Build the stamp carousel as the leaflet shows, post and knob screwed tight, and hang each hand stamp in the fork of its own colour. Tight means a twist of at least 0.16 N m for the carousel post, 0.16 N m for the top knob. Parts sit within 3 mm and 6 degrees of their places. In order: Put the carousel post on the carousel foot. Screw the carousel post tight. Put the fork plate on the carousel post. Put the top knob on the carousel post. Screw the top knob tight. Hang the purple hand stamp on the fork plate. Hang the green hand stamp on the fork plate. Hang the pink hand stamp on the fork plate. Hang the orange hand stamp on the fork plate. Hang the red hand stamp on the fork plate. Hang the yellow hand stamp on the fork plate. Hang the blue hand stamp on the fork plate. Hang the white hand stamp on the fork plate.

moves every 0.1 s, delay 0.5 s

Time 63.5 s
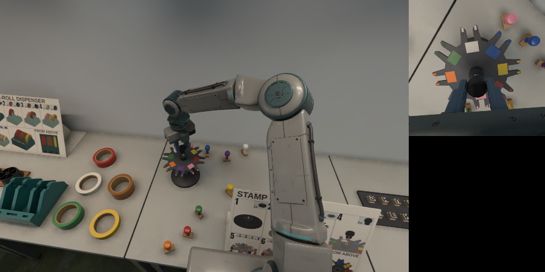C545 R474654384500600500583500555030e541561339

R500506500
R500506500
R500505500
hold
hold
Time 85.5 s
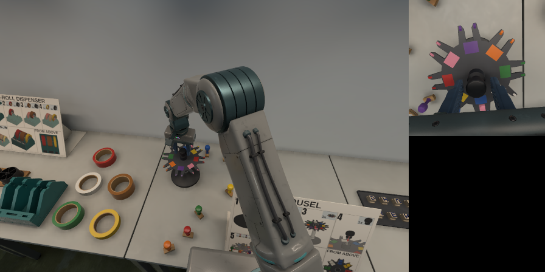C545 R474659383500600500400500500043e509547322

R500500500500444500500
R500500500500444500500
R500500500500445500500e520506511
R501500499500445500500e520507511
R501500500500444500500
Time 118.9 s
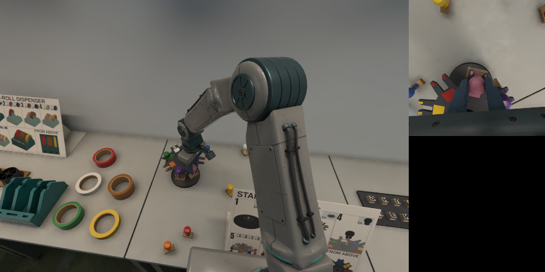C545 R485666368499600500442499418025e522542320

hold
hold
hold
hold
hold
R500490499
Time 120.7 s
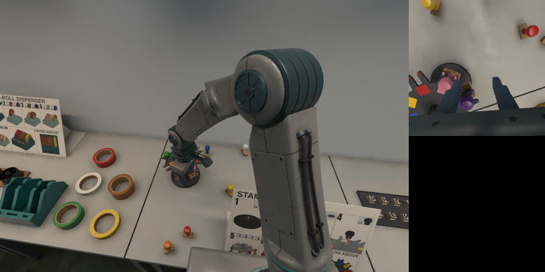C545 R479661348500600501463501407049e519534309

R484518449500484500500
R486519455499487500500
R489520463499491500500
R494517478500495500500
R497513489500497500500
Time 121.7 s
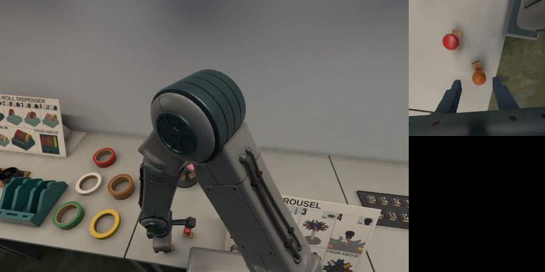C545 R465682302500600500513500401049e493539298

R499503500
R499505500
R499506501
R500506501
R500506500
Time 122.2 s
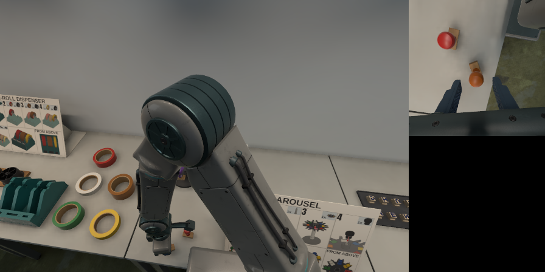C545 R465683302500600500513500401049e492540298

R499505500
R499505500
R500506501
R501506500
R500505500
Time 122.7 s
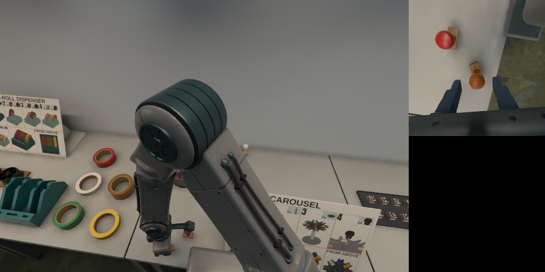C545 R465685302500600500513500401049e489542299

R500503500
hold
hold
hold
R501500500500500500460
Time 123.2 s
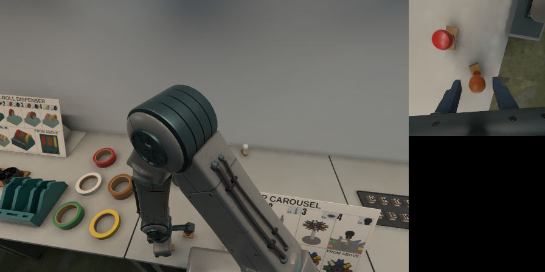C545 R464689302500600500513500401049e486544299

R501500500500500500460
R500500500500500500460
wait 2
R500500500500500500460
R501500500500500500490
R501500500500500500490
R500500500500500500490
hold
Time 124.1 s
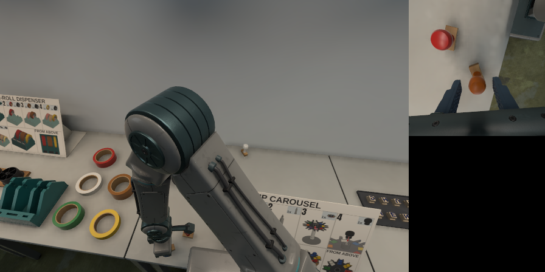C545 R464689302500600500513500401032e485544299

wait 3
R501489500500501500500
R500479502500502500500
R498475511500507500500
R495476522500514500500
R491479537500525500500
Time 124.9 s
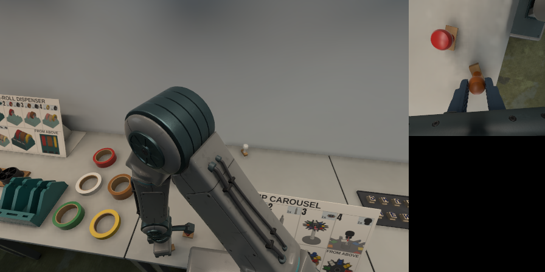C545 R464688302500600500513500401025e485544299

R489482548500533500500
R488484554500537500500
R488484555500538500500
R487484554500538501500
R487484554500538500500
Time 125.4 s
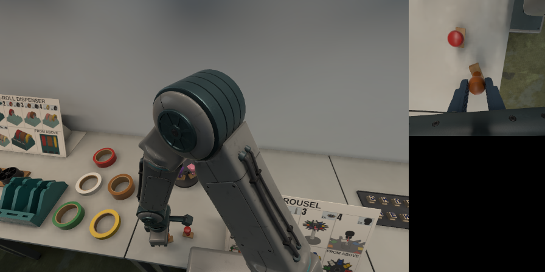C545 R462676314500600500485500401025e497538302

R488485554501537500500
R488486553501535500500
R490489549501527500500
R492492543500517500500
R495496532500508500500
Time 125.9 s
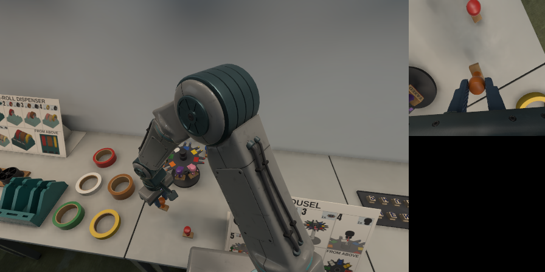C545 R455668343500600499425500434025e501541309

R497498520
R499499509501501501500
hold
hold
R500500500
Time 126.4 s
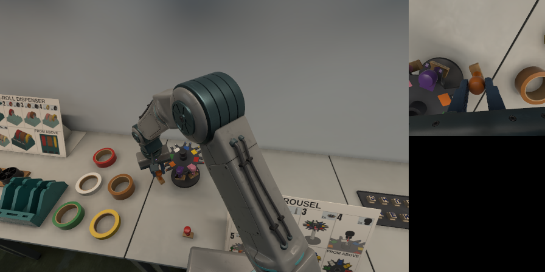C545 R451663363500600499407500464025e498548315

R501500501
R505500504500499500500
R509500508
R513500511
R515500511
R513502509
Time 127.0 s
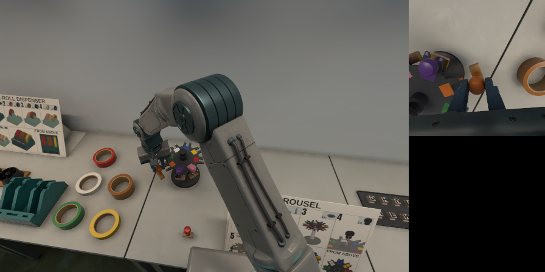C545 R451663366500600500406500465025e498548316

R510504507
R507506505
R504506503
R502505501
R501503501
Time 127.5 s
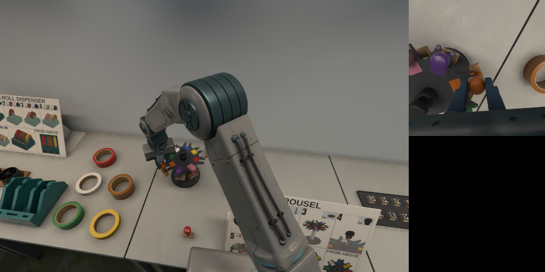C545 R457664371499600500407499464025e501549319

hold
R500500500
hold
hold
R500500500500500500515
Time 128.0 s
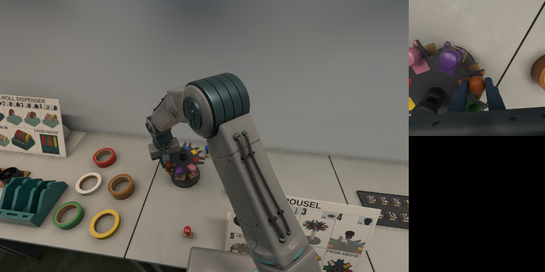C545 R459666372500600500407500464025e501550320

hold
hold
hold
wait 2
R501491500
R501482499
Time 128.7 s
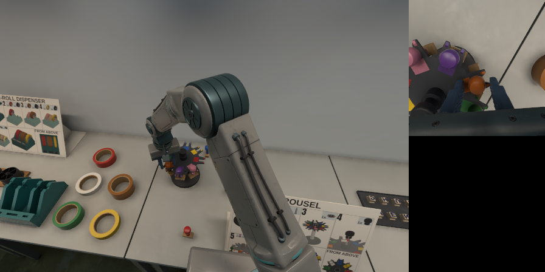C545 R459667372500600500407500464040e501550320

R502477495499498499500
R503479488498496499510
R507487473498493499500
R512496458497490499500
R515505450496487498500
R517512451496486497500
R518517452495486497500
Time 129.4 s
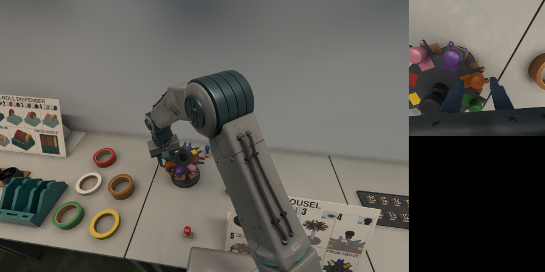C545 R460659370500600499408500461051e504546317

R520520453495486497500
R520521454496486497500
R519522455496486496500
R519523455496486496500
R519523457497487496500
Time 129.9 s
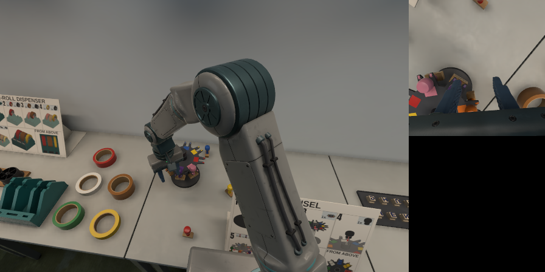C545 R466661349504600494417500444050e507538309

R517522462498490497500
R514521470498494498500
R509518482499497499500
R504514492
hold
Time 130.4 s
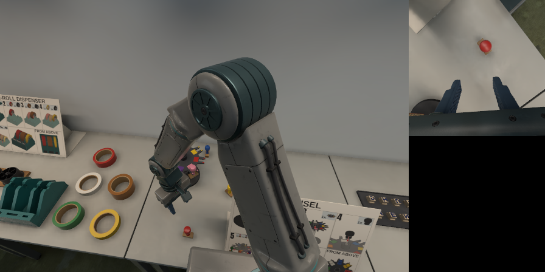C545 R477674322514598489436500423050e504538306

R500502499
hold
hold
hold
R500502501
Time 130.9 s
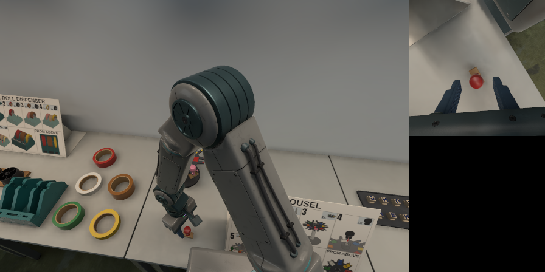C545 R481682314516598488441500420050e499541307

R500504501
R500506502
R500506502
R501506501
R501505501
R500505501
